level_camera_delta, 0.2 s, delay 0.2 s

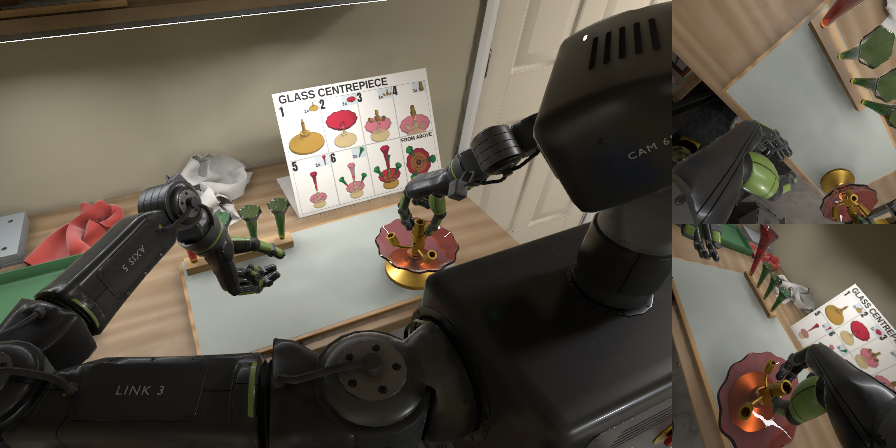R 164 564 681, 1 100 0, -83 1 56, 22, tips 15 28 124, 24 65 125, 6 65 126, -10 40 66, -22 39 59. L -108 545 557, 83 41 38, 37 -91 17, 22, tips 15 -28 124, 24 -65 125, 6 -66 125, -10 -41 66, -21 -39 59. Base. Camera 700, 0 63 77, 100 0 0

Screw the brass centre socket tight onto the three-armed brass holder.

R500498502499451502490t500507500i500493500m500499499r500500500l500500499 L499500500500500500501t500501500i500501500m500500500r500500500l499500499 B500500500
